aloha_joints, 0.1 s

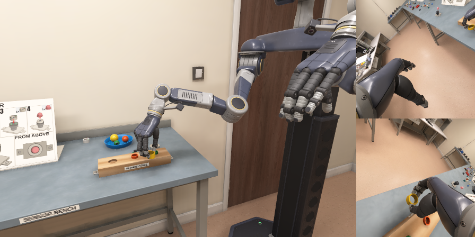R joints -34 58 58 65 -17 -79 -55, 635 -78 97, 0 0 -100, 80 60 0, 27, tips 15 25 124, 24 68 125, 6 66 125, -10 43 56, -22 42 51. L joints 69 72 -34 116 71 -115 24, 394 338 334, 0 0 -100, -100 0 0, 96, tips 15 12 123, 21 -106 124, 4 -106 125, -13 -107 122, -28 -104 102. Torso joints 630. Base. Camera 780 612 439, -34 -90 -29, -93 36 -2
[1.204, 1.254, -0.599, 2.032, 1.240, -2.015, 0.412, 1.00, 0.015, 0.012, 0.123, 0.021, -0.106, 0.124, 0.004, -0.106, 0.125, -0.013, -0.107, 0.122, -0.028, -0.104, 0.102, -0.585, 1.021, 1.007, 1.132, -0.299, -1.383, -0.954, 0.28, 0.015, 0.025, 0.124, 0.024, 0.068, 0.125, 0.006, 0.066, 0.125, -0.010, 0.043, 0.056, -0.022, 0.042, 0.051, 0.630, 0.000, 0.000, 0.000]

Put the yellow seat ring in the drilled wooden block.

[1.186, 1.261, -0.614, 2.024, 1.227, -2.009, 0.423, 1.00, 0.015, 0.012, 0.123, 0.021, -0.106, 0.124, 0.004, -0.106, 0.125, -0.013, -0.107, 0.122, -0.028, -0.104, 0.102, -0.564, 1.027, 1.007, 1.103, -0.298, -1.373, -0.960, 0.12, 0.017, 0.040, 0.120, 0.023, 0.060, 0.123, 0.006, 0.059, 0.123, -0.011, 0.043, 0.056, -0.021, 0.041, 0.051, 0.630, 0.021, -0.014, 0.019]
